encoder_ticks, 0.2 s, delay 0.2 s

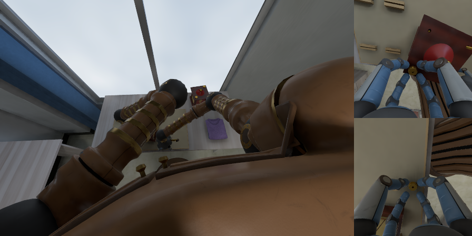R joints 28 48 -133 94 38 -63 -20, 365 -12 779, 0 0 -100, -44 90 0, 37, tips 0 -28 178, 29 0 179, -1 28 179, -28 1 179. L joints -56 80 135 109 -59 -53 58, 508 171 942, 0 -1 -100, 59 -81 1, 36, tips 0 28 179, 27 0 179, 0 -28 179, -27 0 179. Torso joints 625. Camera 95 -24 1848, 41 -15 -90, -35 -94 0
2372,2593,539,3112,2477,1335,1819,37,0,-28,178,29,0,179,-1,28,179,-28,1,179,1412,2954,3589,3285,1372,1446,2711,36,0,28,179,27,0,179,0,-28,179,-27,0,179,625

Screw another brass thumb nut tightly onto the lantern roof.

2372,2593,539,3112,2476,1336,1819,37,0,-28,178,29,0,179,-1,28,179,-29,1,179,1467,3006,3641,3285,1346,1519,3123,36,0,27,179,27,0,179,0,-27,179,-27,0,179,625
